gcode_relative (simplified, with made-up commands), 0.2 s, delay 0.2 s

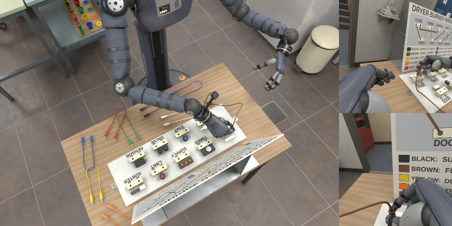R 649 -2 67, 8 68 -73, 100 -8 4, 0, tips 17 36 124, 17 58 126, 7 45 63, -11 43 56, -22 42 51. L 539 236 140, -15 -79 -59, -96 25 -9, 96, tips 15 12 123, 21 -106 124, 4 -106 125, -13 -107 122, -28 -104 102. Camera 941 -442 1131, -42 20 -89, 51 86 -4

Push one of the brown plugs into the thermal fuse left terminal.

T1 G91 G1 X-0.5 Y0.1 Z-1.0 A0.4 B0.0 C0.1 S0.4
